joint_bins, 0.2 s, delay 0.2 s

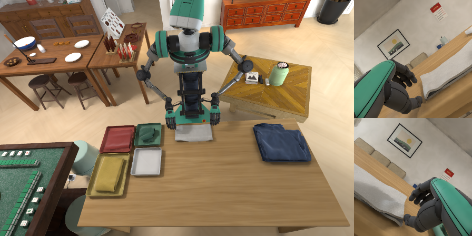R joints 15 42 -50 101 -58 -37 101, 534 -146 36, 69 10 -72, 71 10 69, 30, tips 15 24 124, 21 69 126, 4 70 125, -12 69 121, -28 72 109. L joints 34 50 -77 105 -54 -51 112, 513 140 36, 69 -10 -72, -71 10 -69, 30, tips 15 -24 124, 21 -69 125, 4 -69 126, -13 -70 122, -28 -72 109. Torso joints 289. Base. Camera 1278 -22 1108, -61 -8 -79, 0 100 -9

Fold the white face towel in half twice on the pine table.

128 129 129 128 128 128 129 80 128 128 128 128 128 128 128 128 128 128 128 128 128 128 128 128 129 128 129 128 128 128 79 128 128 128 128 128 128 128 128 128 128 128 128 128 128 128 128 128 128 128
